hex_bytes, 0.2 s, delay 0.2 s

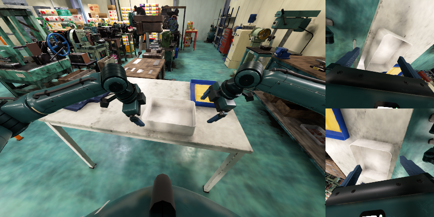R 201 316 378, -23 91 35, 7 38 -92, 110. L -91 314 357, 18 90 39, -7 -38 92, 110. Base. Head 0 40. Camera 510, 0 64 77, 100 0 0

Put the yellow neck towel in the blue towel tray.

80080080080080080000080080080080080080000073084D838800800
